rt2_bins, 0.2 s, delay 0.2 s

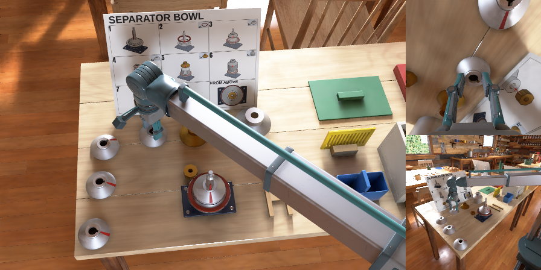R 693 -697 835, 0 0 -100, 55 -83 0, 36. Camera 652 -24 1942, -8 -50 -86, -99 11 2

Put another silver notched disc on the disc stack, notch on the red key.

0 125 133 147 128 128 174 255
